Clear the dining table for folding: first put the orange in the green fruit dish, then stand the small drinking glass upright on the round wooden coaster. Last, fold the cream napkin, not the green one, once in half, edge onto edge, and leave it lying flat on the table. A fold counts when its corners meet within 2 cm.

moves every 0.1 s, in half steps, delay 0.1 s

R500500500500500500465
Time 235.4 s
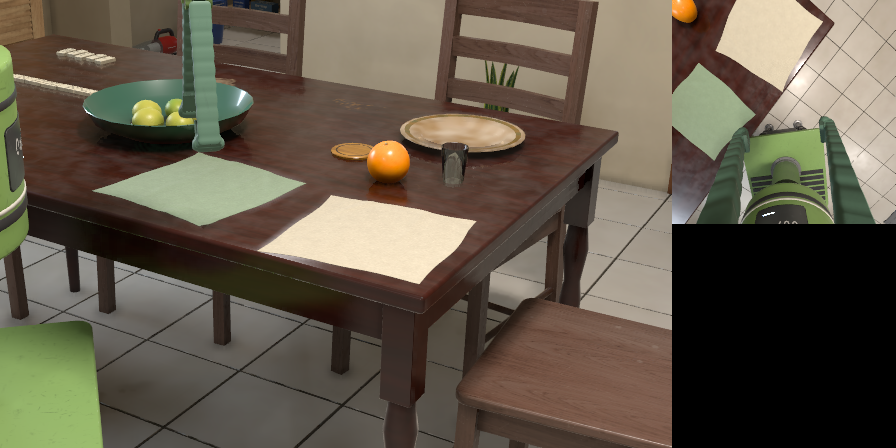C522 R453615612500600500525500403140e403450606

R510502512500498500500
R524504530502494498500
R541510549502492496500
R553512565504490494500
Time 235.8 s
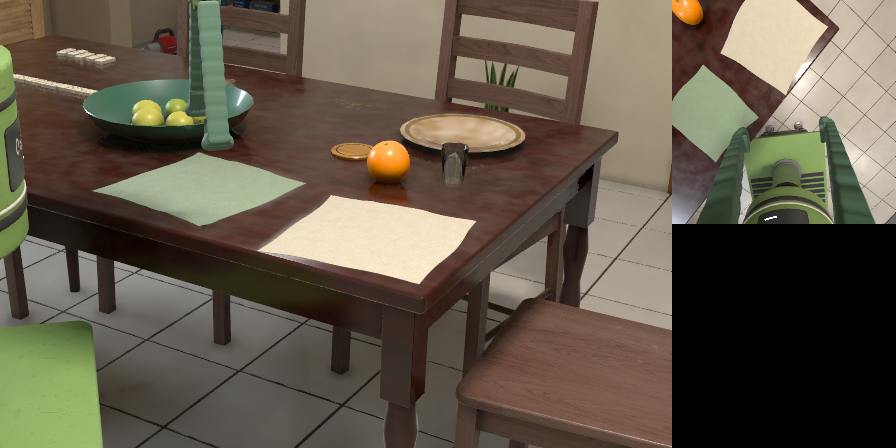C522 R459617620502600500530500405136e406452609

R561512575504486492500
R565514579504486492500
R567514581506486492500
R569514581506486492500
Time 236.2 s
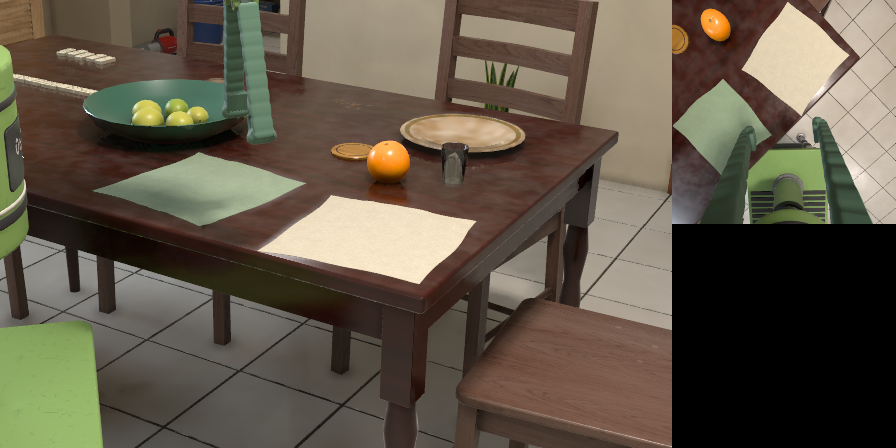C522 R474620638506600503540500408105e414458617

R567514581506486492500
R567514583506486492500
R567514581506486492500
R567514581506486490500
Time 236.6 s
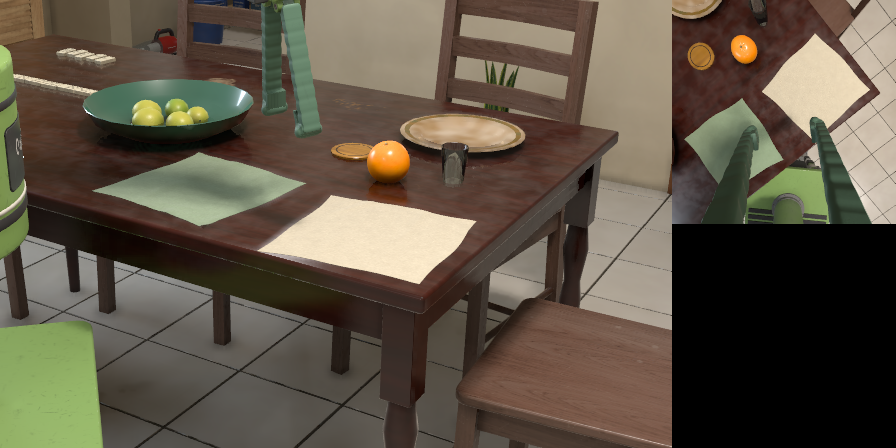C522 R487623653509599506548501412105e422467625

R567514581506486490500
R567514581506484492500
R567514581506484492500
R569514581506486492500
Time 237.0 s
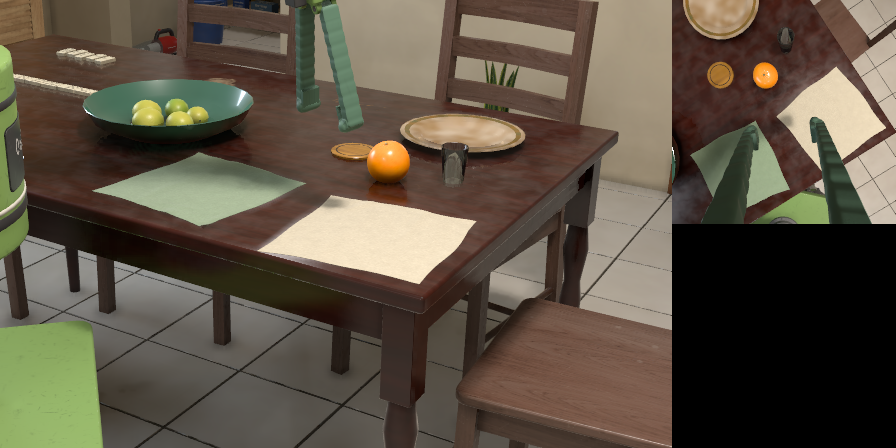C522 R504626674514598511559501419105e429477633

R567518579506488492500
R567526577506490492500
R561536571504492494500
R551542563
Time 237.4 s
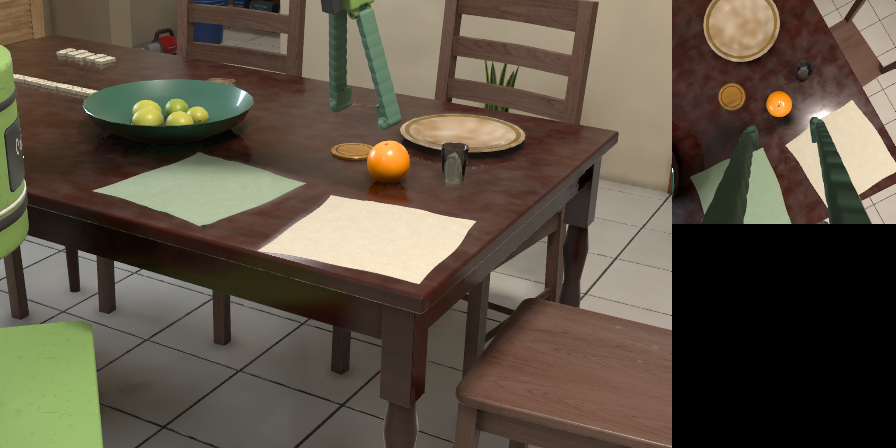C522 R517632688515598513564500424105e436492641

R541538549
R532530532
R518518518
R508506508502500496500
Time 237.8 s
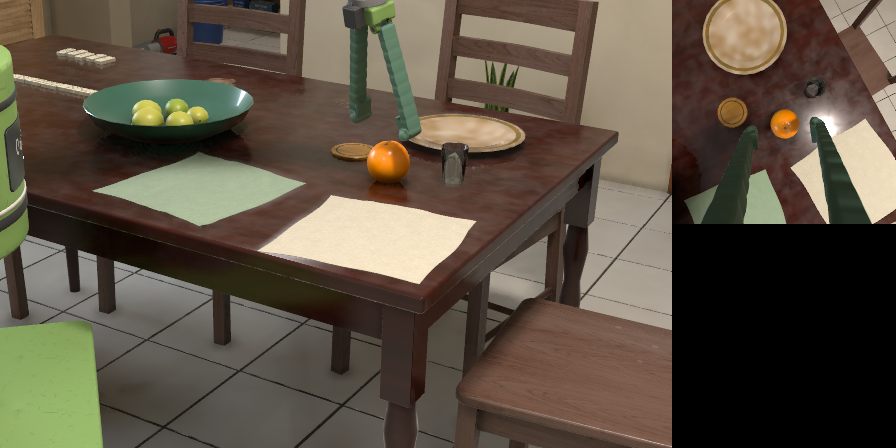C522 R524638697516598514565500424105e440504646

R502500500
hold
hold
hold
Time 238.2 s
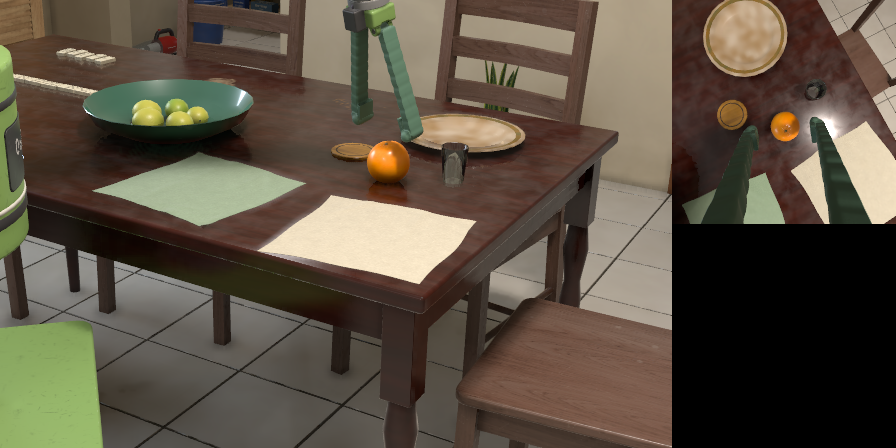C522 R524638696517597514565500424105e440503646

R496518494
R496538492
R502556498
R508560506500500500465
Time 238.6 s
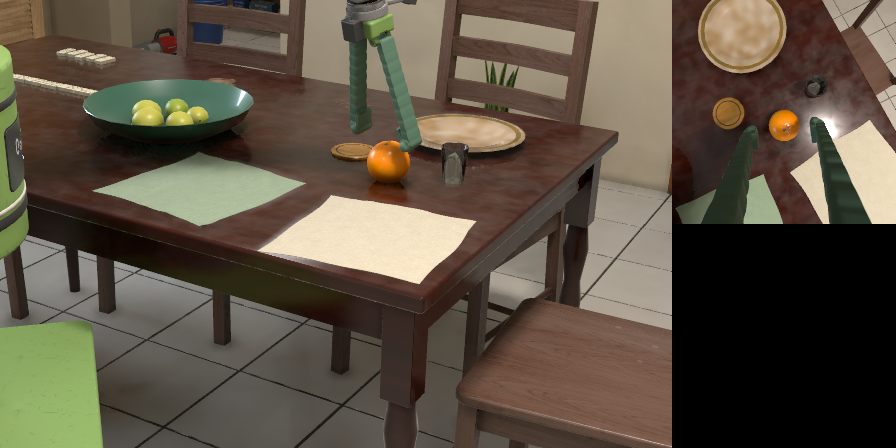C522 R524648696517598514565500424105e442508646

R510554508
R508540506
R502520502
hold
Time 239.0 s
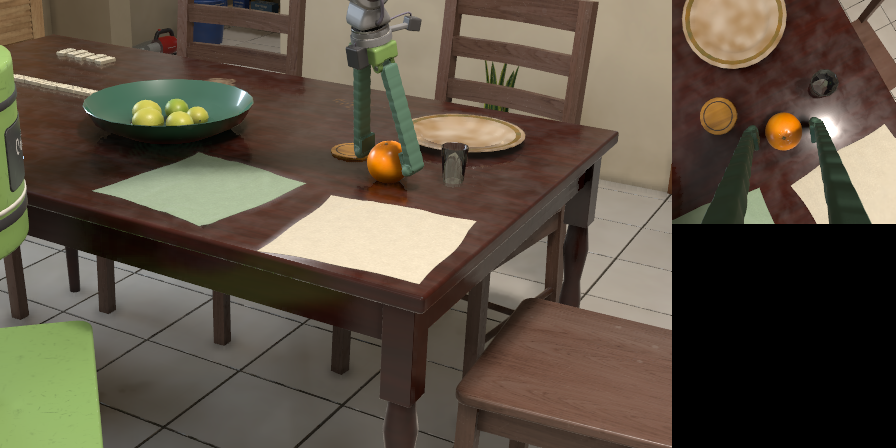C522 R525655697517598514565500424091e444516648

R500500500
hold
hold
hold
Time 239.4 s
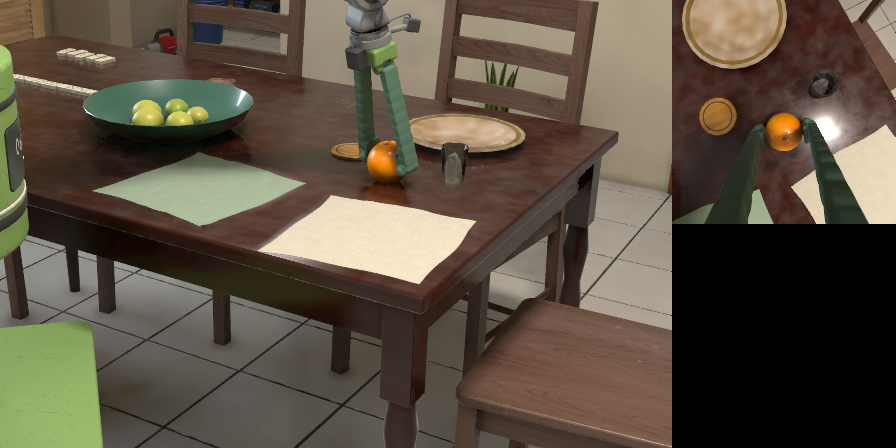C522 R525655697517597514565500424073e444516648

R494478504
R486454508
R480428514
R472416518
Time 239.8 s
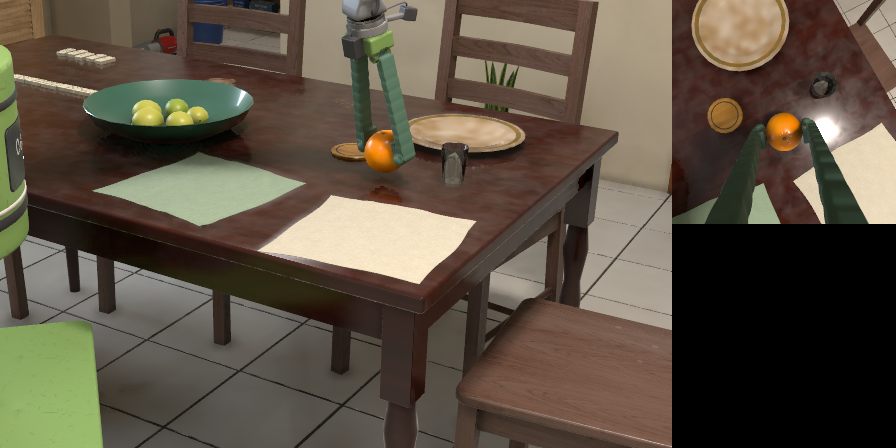C522 R522643699518597515565500424072e441508648

R460416525
R443426535498502504500
R429450545
R419476553496500506500
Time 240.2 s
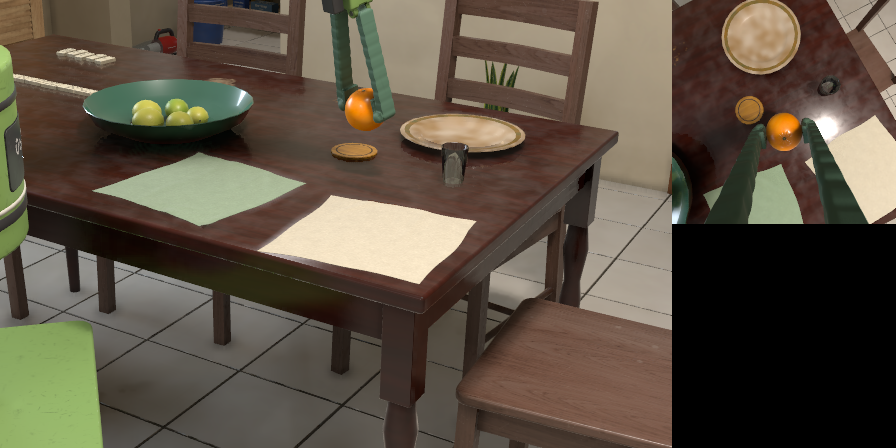C522 R508630708517598513564500423072e432493651

R413492555496502506500
R413496555496502506500
R413498555496502506500
R413498555496502506500
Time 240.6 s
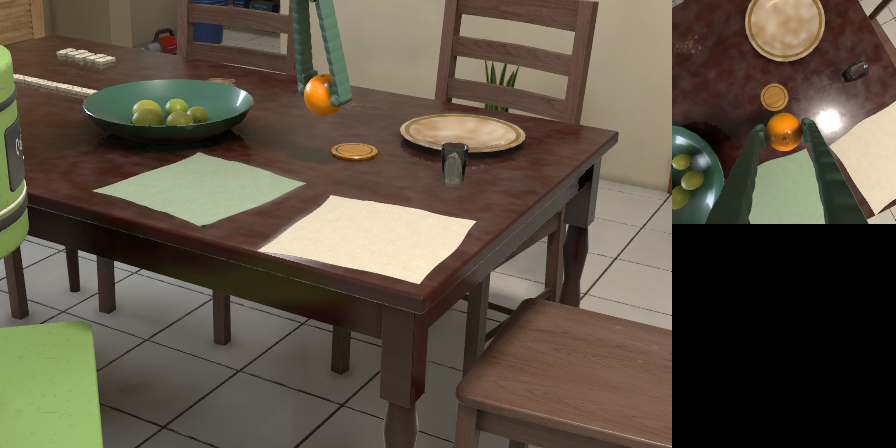C522 R489629720513599510563499422072e423490659

R413500555496500506500
R411500555496500506500
R411500555498502508500
R413498555498502508500
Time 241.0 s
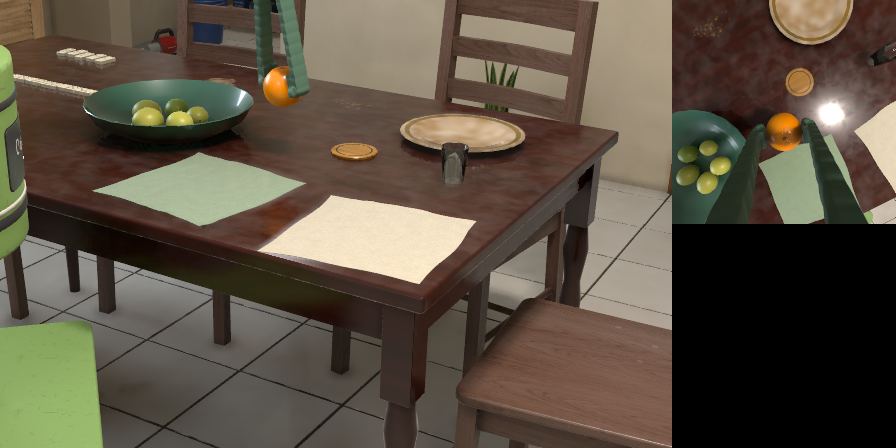C522 R472629731510599507562500422072e414489667

R413498555498502506500
R411500555496502506500
R413500555496502506500
R413498555498500506500
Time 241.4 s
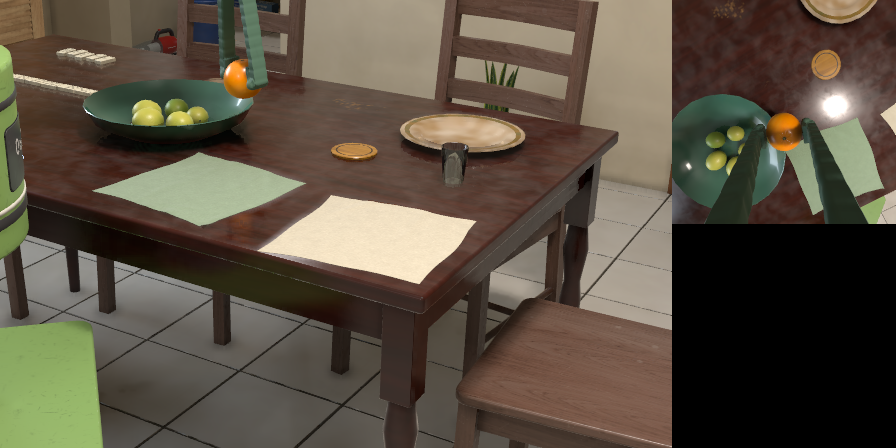C522 R453629744506600504561499421072e405491675

R413498555498500506500
R413498555498502506500
R413500555496502506500
R415502555498502506500
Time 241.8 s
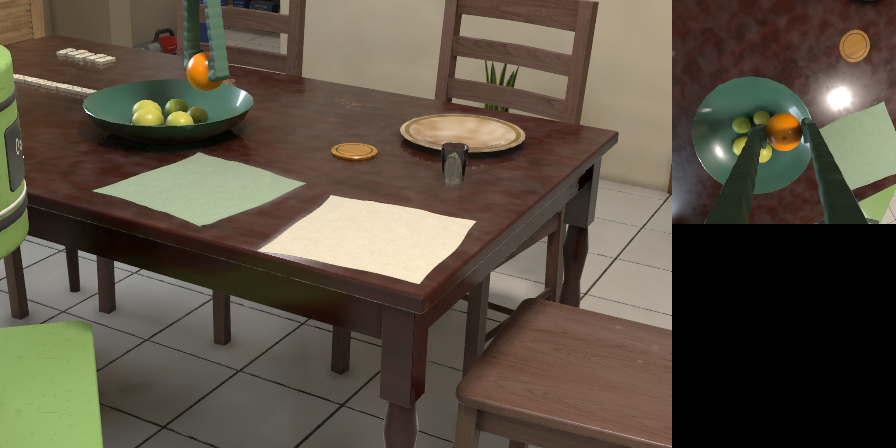C522 R431629758502600500560499420072e396494682

R423514547498502504500
R439528537
R460534527
R478530516502500502500
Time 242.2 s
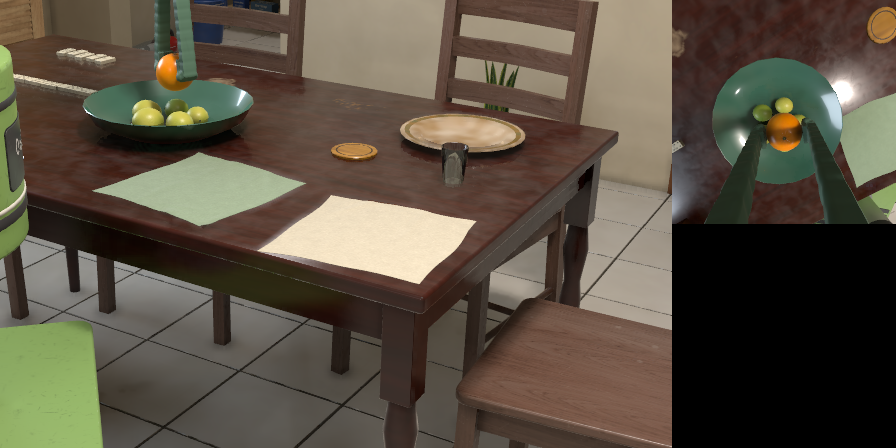C522 R419636765501600499559499419072e390501689

R490516506
hold
R500498500
hold
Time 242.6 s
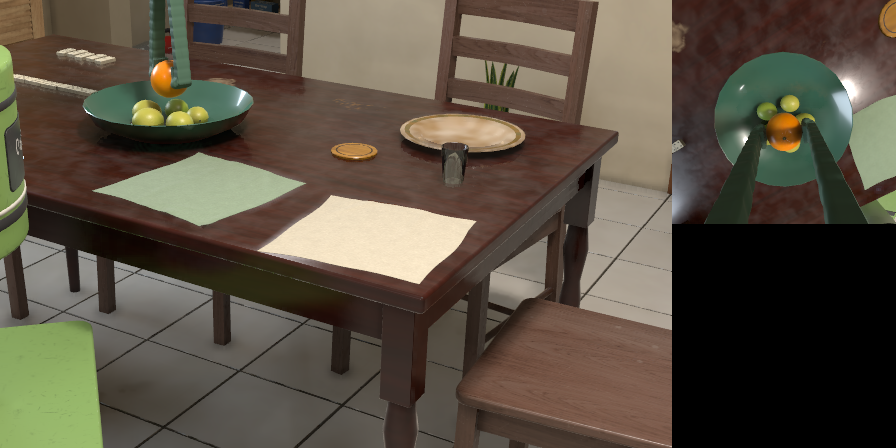C522 R418637766500600500559500419072e389503689

hold
hold
R500518498
R500536498
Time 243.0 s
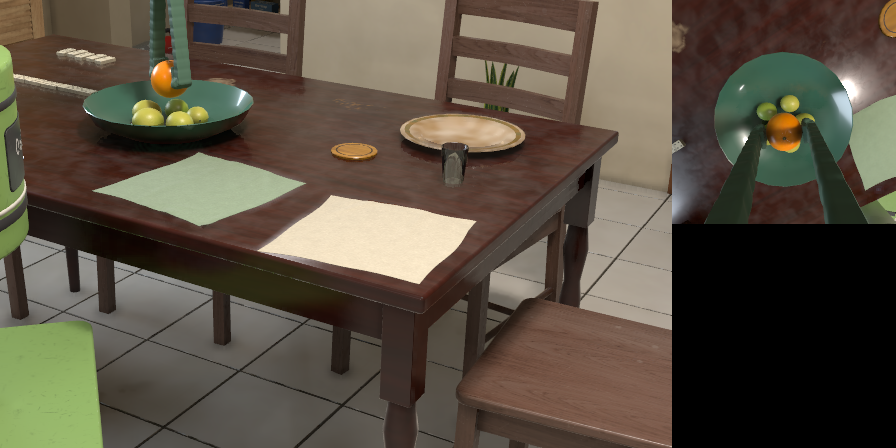C522 R418638766500600500559500419072e390504690

R502540500
R502532502500500500520
R500528498
R500524500
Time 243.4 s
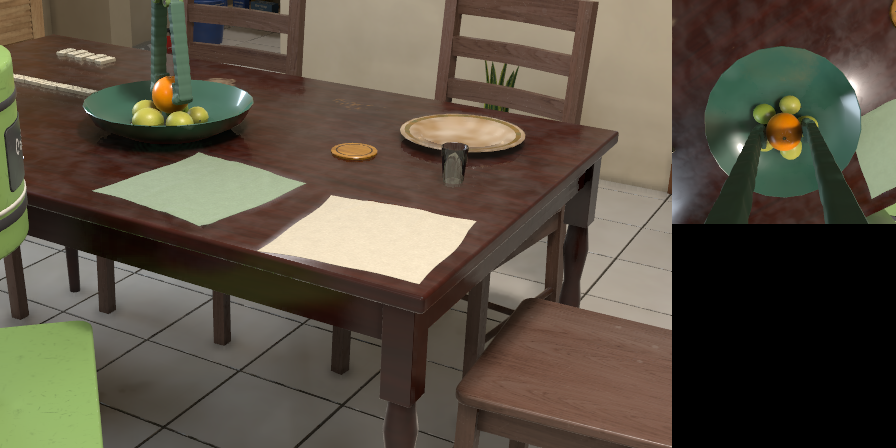C522 R419647765500600499559499419072e390509691

R500514500
hold
hold
hold
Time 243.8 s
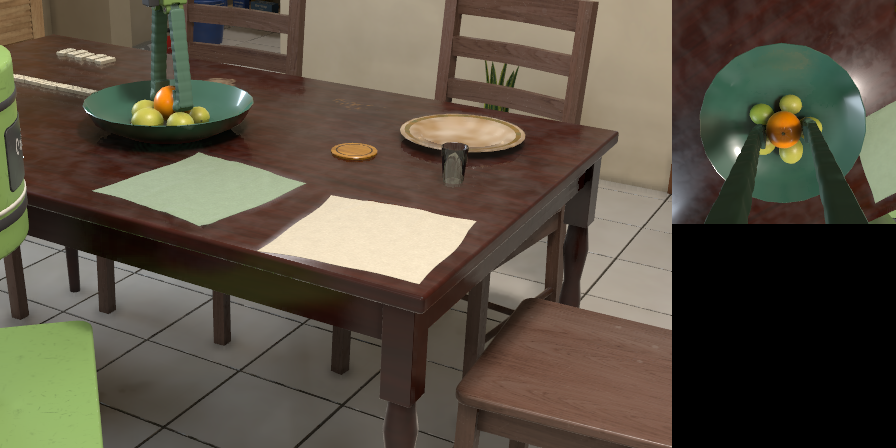C522 R419648765500600500559499419087e391510692

hold
hold
hold
hold
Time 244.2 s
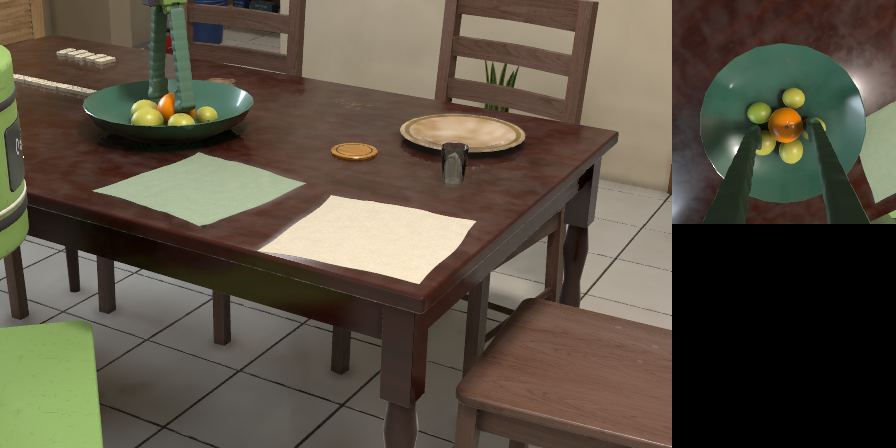C522 R419648765500600500559500419092e391510692

R500476500
R502448498502500500493
R514428490
R532426480502500498500
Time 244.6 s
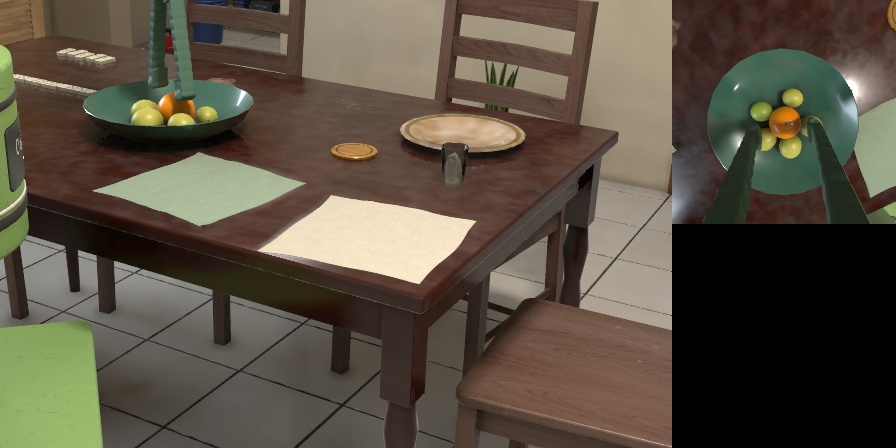C522 R421636764501600501559501419091e390503689

R559452465502500494500
R581482451504500492500
R593498447506500490500
R595498445506500490500
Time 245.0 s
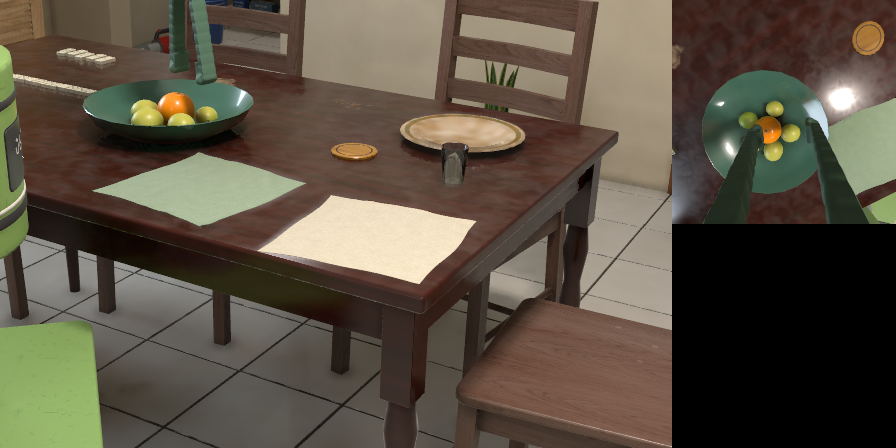C522 R436632755506600505559501419085e396493681

R593498445506500490500
R595500445506500490500
R595500445504500490500
R593500445504500488500
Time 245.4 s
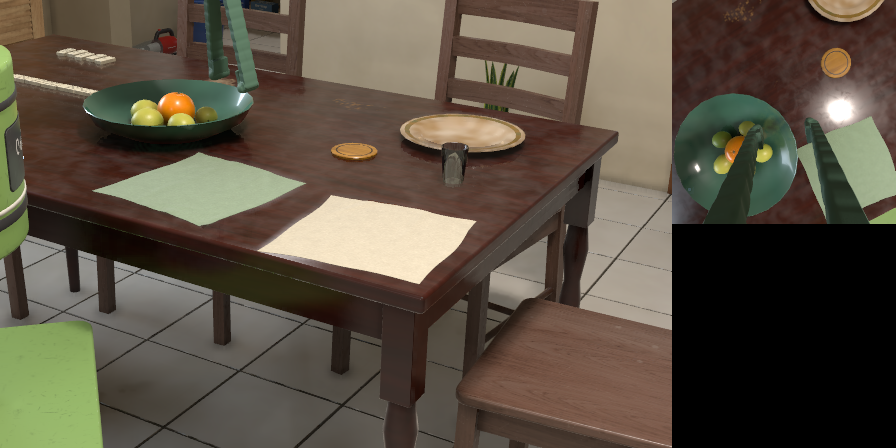C522 R457632743512599510559501420085e405488673

R593500445506500488500
R593500445506500488500
R593498445506502490500
R593500447506502490500
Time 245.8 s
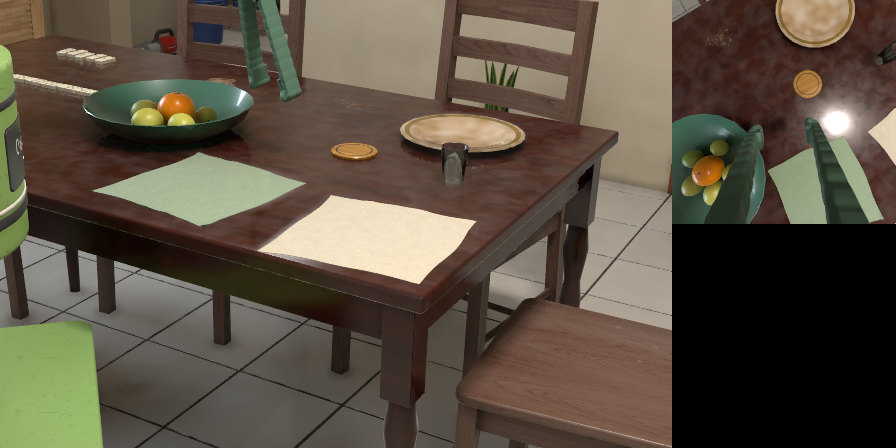C522 R478632730520597515559501419085e414486664

R595500445506500488500
R593500445506500488500
R593498447506500490500
R595500445506500490500
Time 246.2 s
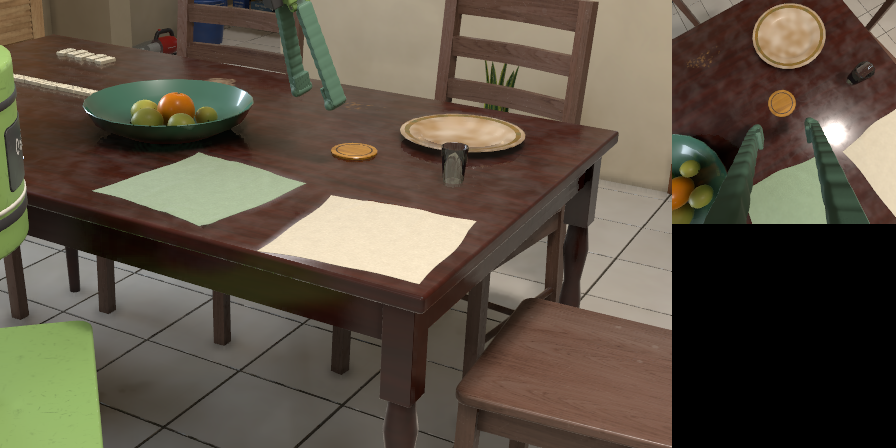C522 R498632718527594520559501420085e423487656

R595500445506500488500
R593500445508500488500
R593500445508502488500
R595500443506502488500
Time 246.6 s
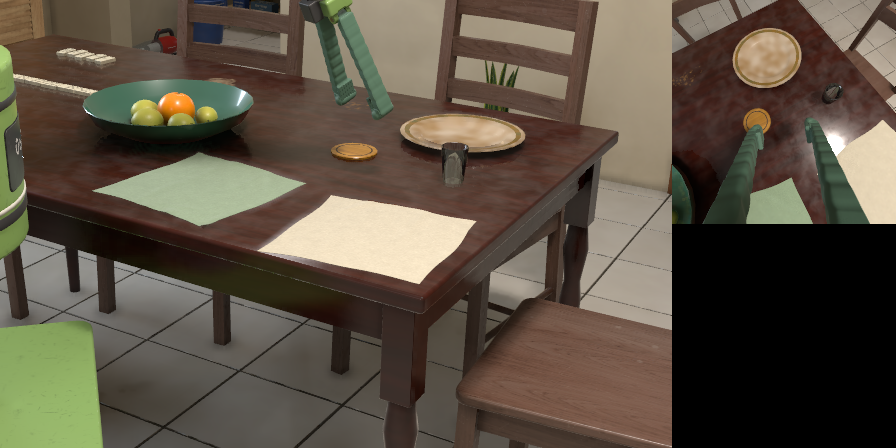C522 R522632704535590526559500419085e432491647

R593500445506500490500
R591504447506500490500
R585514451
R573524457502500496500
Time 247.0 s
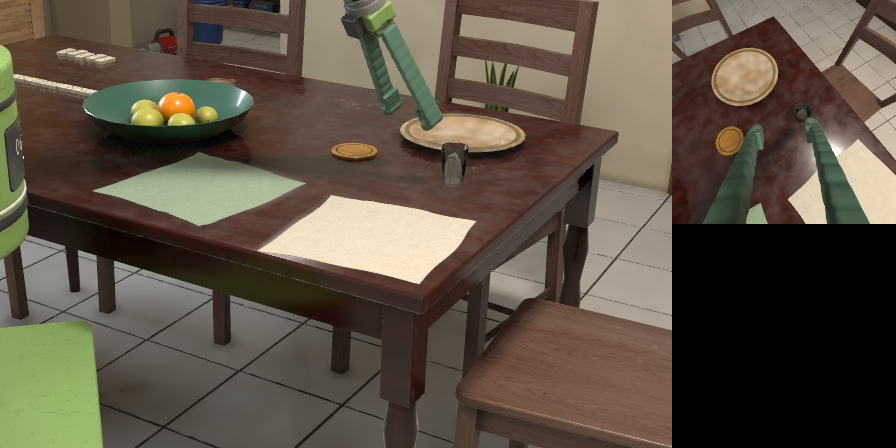C522 R539633694539588529560500420085e441498639

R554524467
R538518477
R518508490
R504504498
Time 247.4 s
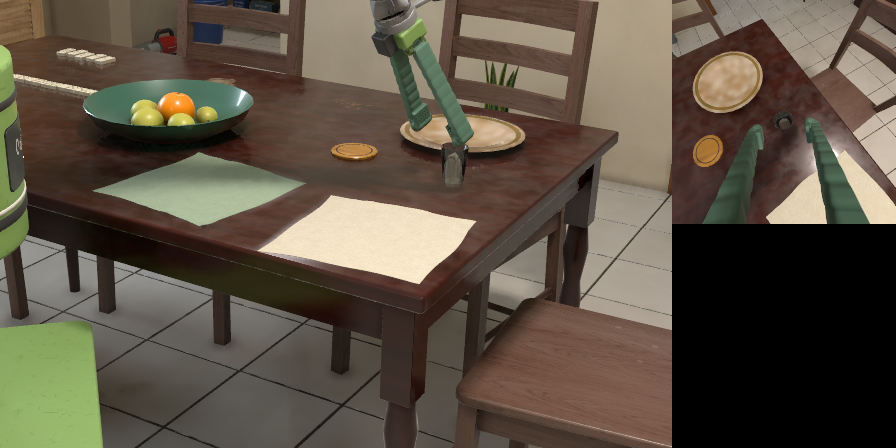C522 R548637688539587529560500420085e446505635

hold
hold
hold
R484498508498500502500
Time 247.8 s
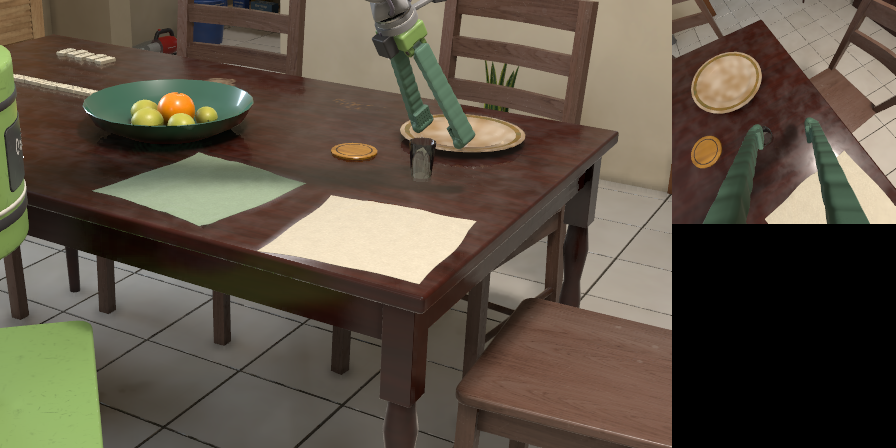C522 R548637688540587529560500420085e445505636

R468498518496500506500
R456498525492500510500
R452498525492500510500
R458498521494500508500
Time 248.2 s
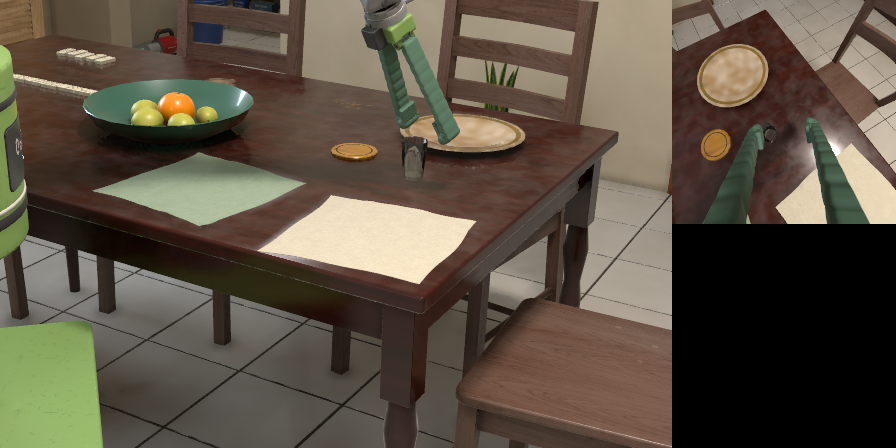C522 R538637694534591525559500420085e442502640

R470496516494500508500
R486500508
hold
R498500500
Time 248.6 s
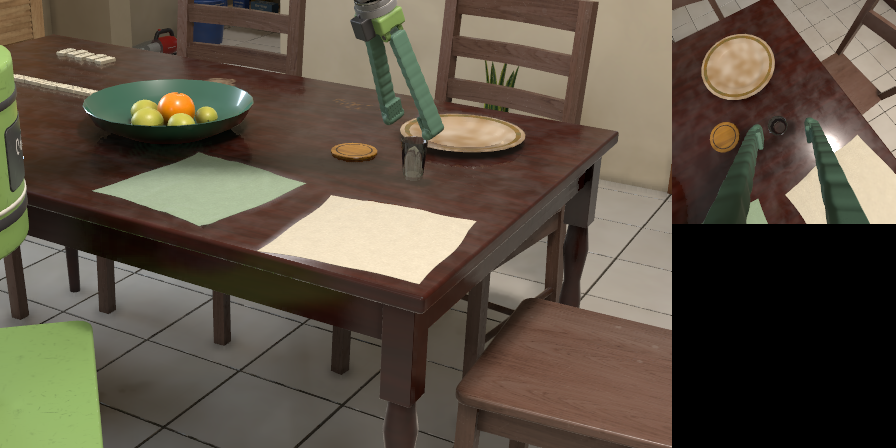C522 R535637695531592523559500420085e441501642

hold
R498502502
R490510508
R484522516
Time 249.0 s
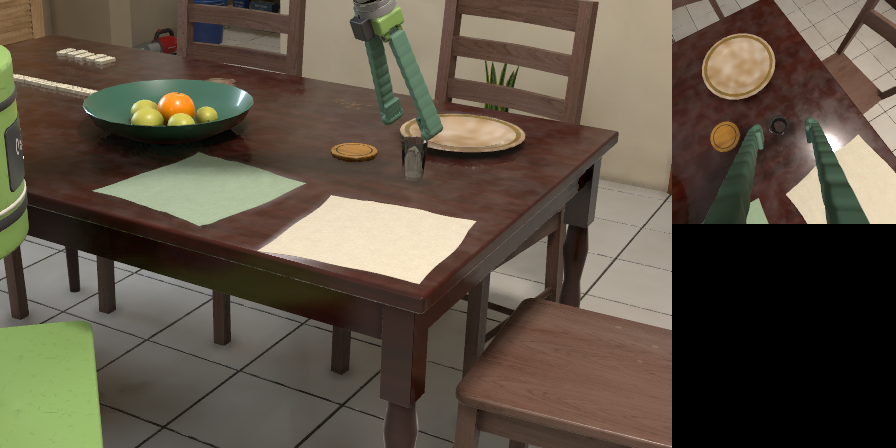C522 R533638697531592523559500420085e441501642

R492536520
R508550516
R516554512
R516550512502500500460
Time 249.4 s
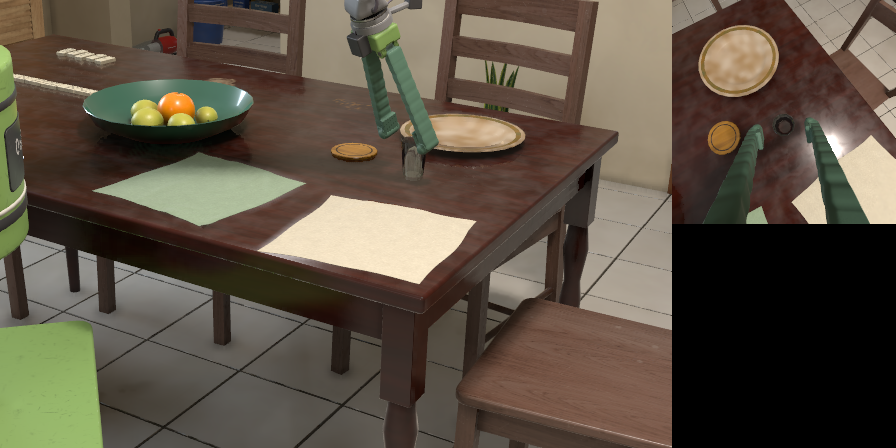C522 R535649700531592523559500420085e443510646

R514538512502500498460
R512528508500500498460
R506514504
hold
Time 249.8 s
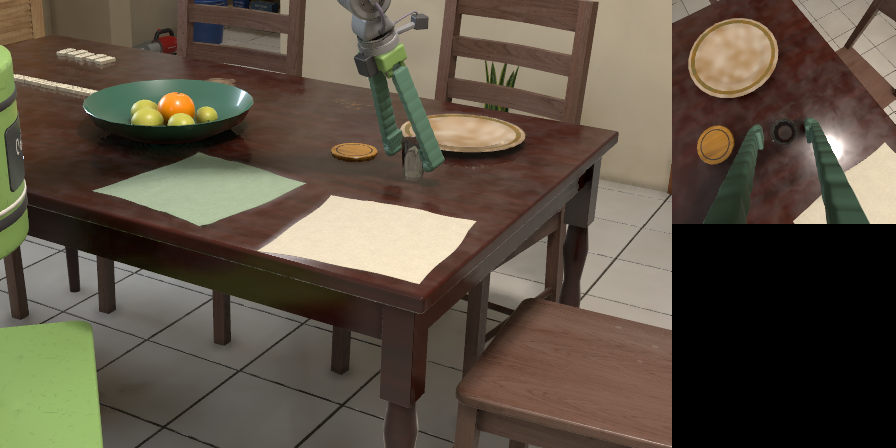C522 R537654701531592523559500420080e445517647

R500498500500500500460
R500498500500500500465
hold
hold
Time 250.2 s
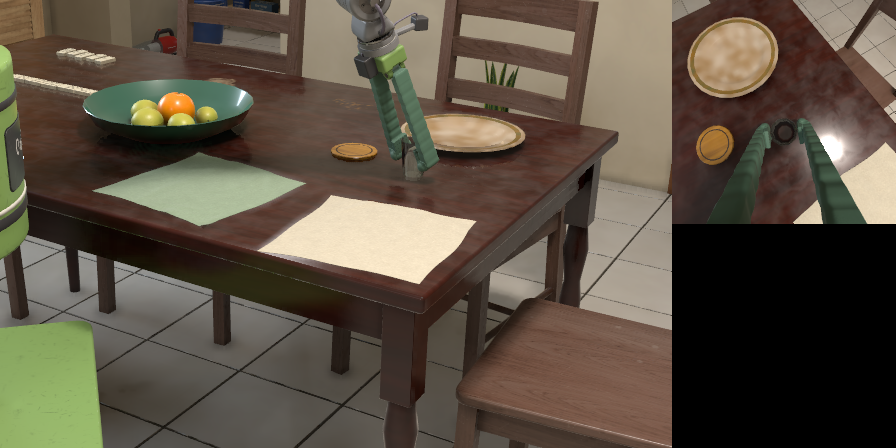C522 R537654701531592523559500420048e445517647

hold
R500500500
hold
hold
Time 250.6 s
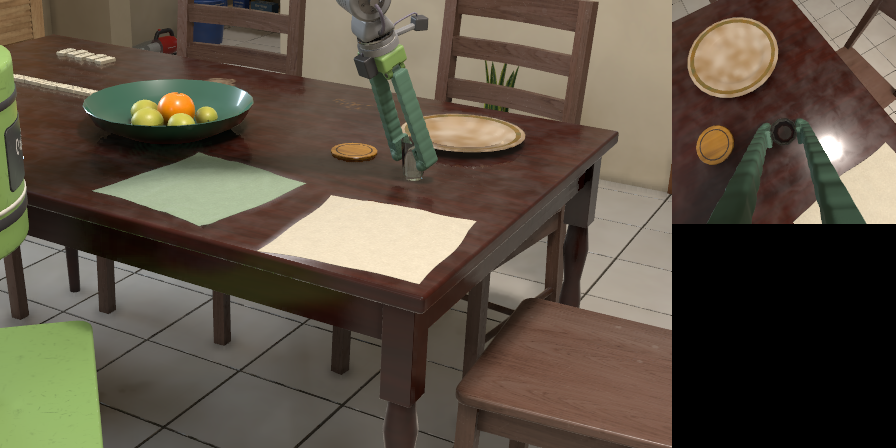C522 R537654701531592523559500420047e445517647

R496478504
R490454512
R480438526
R467438540
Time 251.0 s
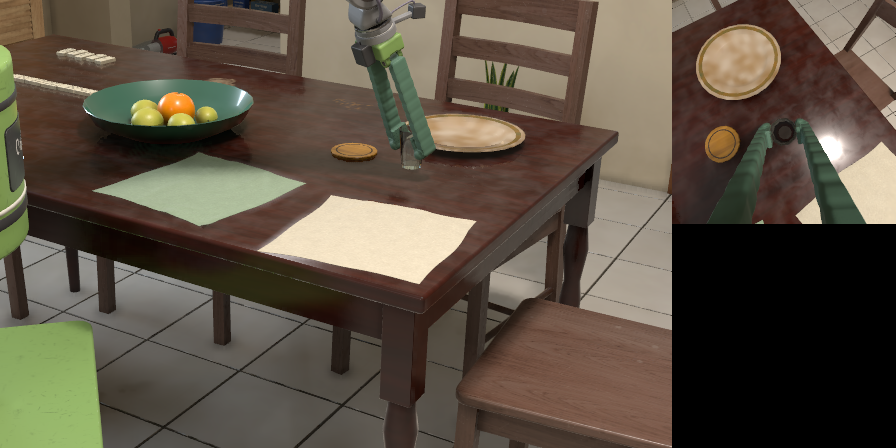C522 R534645704532592523559500420047e442510648

R453460559
R441484573
R437500579
R439502579
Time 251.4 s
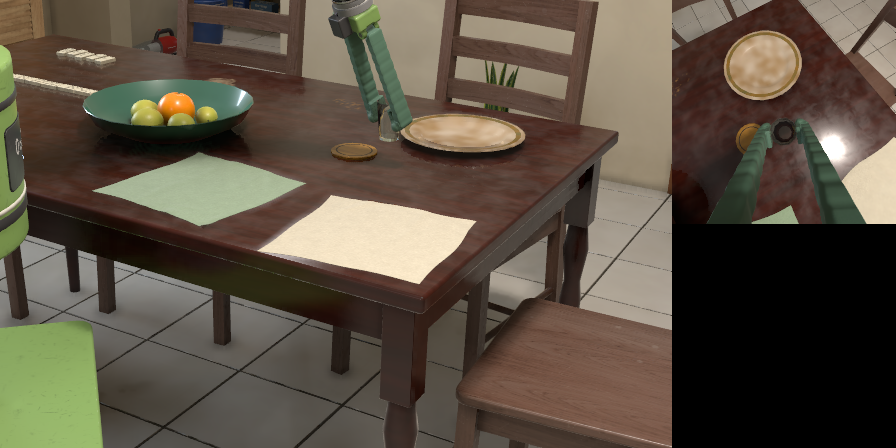C522 R521640722532592523559499419047e434505656

R443506571
R451514561
R467522542
R482526524
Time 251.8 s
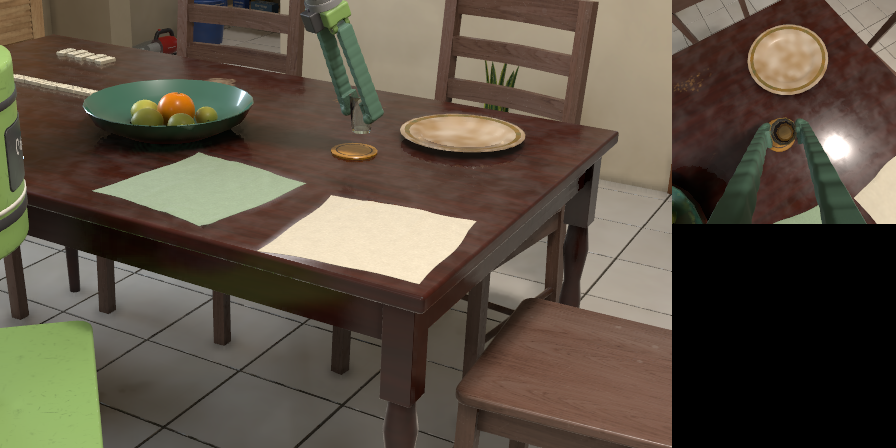C522 R512644733532592522559499419047e429507664

R492518512
R496504504502500500500
hold
hold
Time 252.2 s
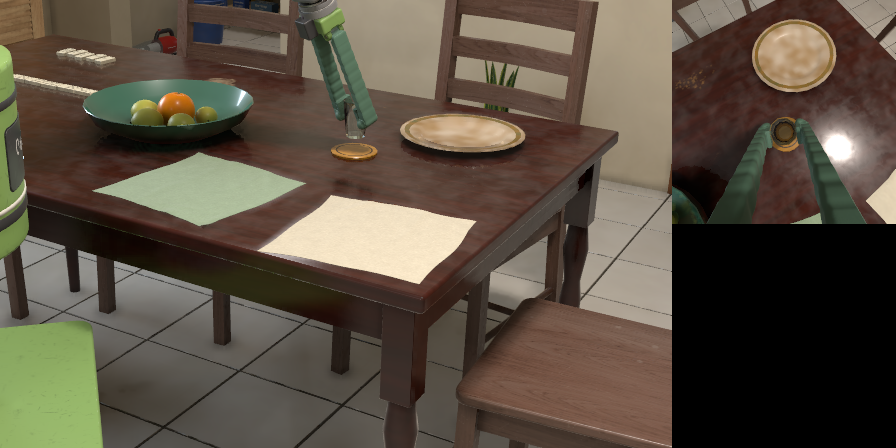C522 R511645734532592523559500420047e429508665

R502500500
hold
R500508500
R498524500
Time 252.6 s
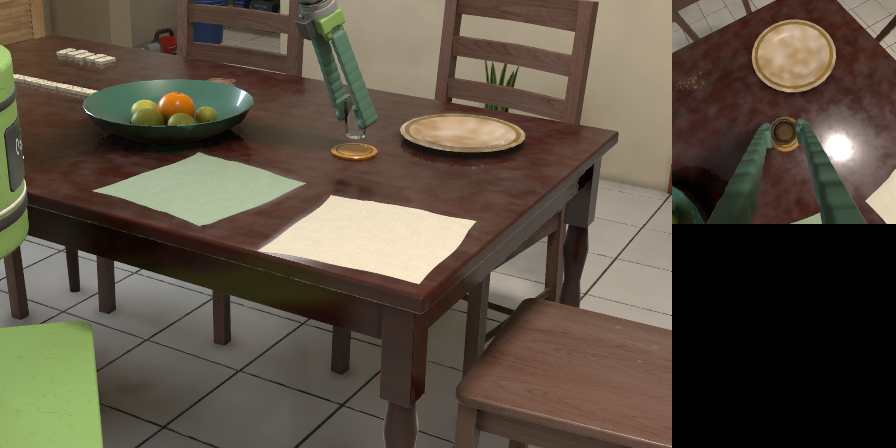C522 R511646734531592523559500419047e429509665

R498530500
R498524500
R498514500500500500534
R498512498
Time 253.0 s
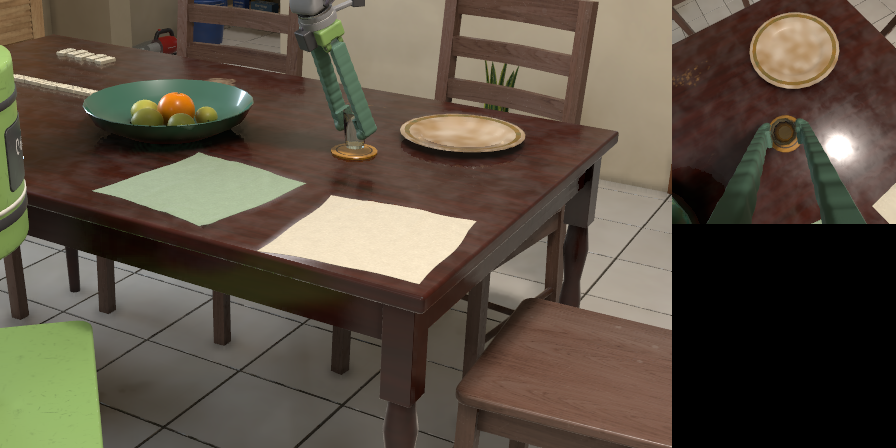C522 R511651734531592523559500420047e430513666

R500510498
hold
hold
hold
